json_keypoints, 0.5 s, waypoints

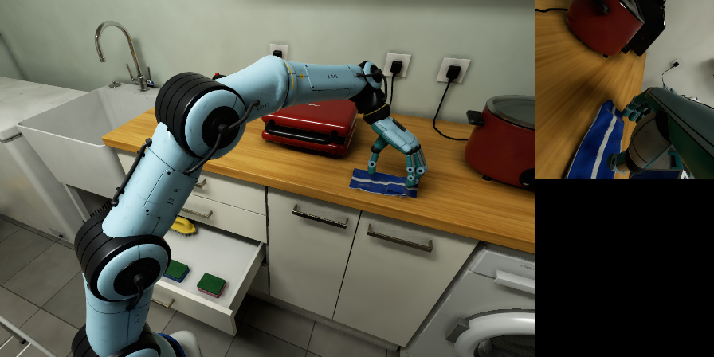R 370 -730 536, -11 10 -99, -74 -67 1, 78, tips 18 9 148, 25 104 150, 5 104 149, -15 103 145, -33 106 130. Camera -63 -197 1000, 73 -29 -62, -38 -92 -2
{"arm": {"points": [382.6, -741.7, 654.5, 406.2, -697.0, 535.2, 333.4, -762.2, 536.4], "thumb": [17.8, 8.5, 148.3], "index": [24.9, 104.2, 149.6], "middle": [4.7, 104.0, 149.1], "ring": [-15.0, 103.1, 145.1], "little": [-33.2, 106.4, 129.8]}}

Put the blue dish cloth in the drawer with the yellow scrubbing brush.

{"arm": {"points": [365.2, -710.9, 667.5, 396.4, -670.7, 547.4, 322.2, -740.5, 548.0], "thumb": [17.7, 6.6, 147.7], "index": [24.9, 105.8, 149.5], "middle": [4.7, 105.9, 149.0], "ring": [-15.0, 106.2, 145.0], "little": [-33.0, 108.2, 129.6]}}
